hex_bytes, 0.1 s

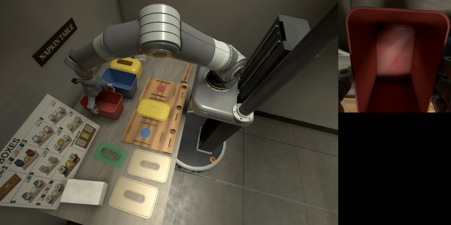R -325 727 460, 0 100 0, 24 0 97, 118, tips 0 -72 176, 30 70 178, 0 69 178, -30 69 178. Base. Camera 836, 6 88 48, 100 -7 0

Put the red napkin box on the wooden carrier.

7FD8037CE80080080052B800800800800800800800800800800800800800800800
